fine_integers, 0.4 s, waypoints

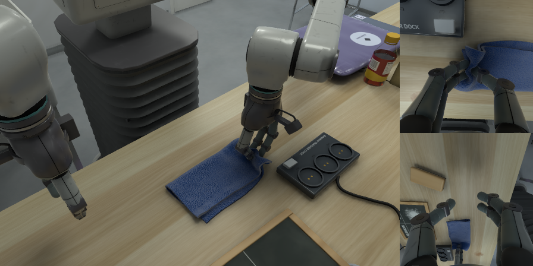R 479 -366 140, 0 0 -100, -100 -3 0, 41, tips 0 -29 145, 12 28 147, -12 28 147. L 529 -3 32, 0 0 -100, 1 -100 0, 1, tips 0 17 145, 12 -2 146, -12 -2 146. Camera 808 -378 517, -57 45 -69, 63 77 -2
47873,-36619,14048,-22488,21880,1,4052,0,-2944,14544,1152,2794,14685,-1152,2843,14669,52877,-299,3180,-31415,-88,44,143,0,1661,14482,1152,-221,14572,-1151,-163,14622

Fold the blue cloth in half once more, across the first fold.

47903,-36596,14016,-22484,21879,-6,4040,0,-3020,14555,1151,2771,14682,-1152,2886,14636,52903,-4219,7680,-31406,-101,31,0,0,-270,13583,1151,1149,13858,-1151,1402,13842
